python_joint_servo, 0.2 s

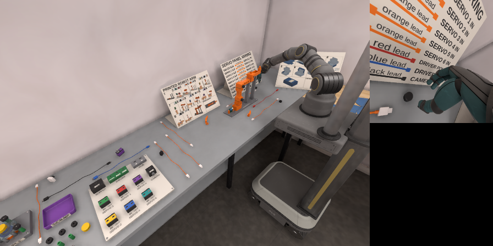R joints 44 68 26 61 119 -26 -132, 602 -320 74, 0 0 -100, 77 -64 0, 36, tips 13 15 104, 20 64 105, 5 64 105. Torso joints 584. Base. Camera -146 997 785, 66 -43 -62, -61 -78 -11
arm.servo_j([0.771, 1.185, 0.455, 1.060, 2.073, -0.452, -2.304])
arm.gripper.move(0.036)
arm.move_thumb(0.013, 0.015, 0.104)
arm.move_index(0.020, 0.064, 0.105)
arm.move_middle(0.005, 0.064, 0.105)
torso.move(0.584)
base.move(0.000, 0.000, 0.000)

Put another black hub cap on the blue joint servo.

arm.servo_j([0.764, 1.217, 0.457, 1.050, 2.057, -0.426, -2.317])
arm.gripper.move(0.037)
arm.move_middle(0.005, 0.063, 0.105)
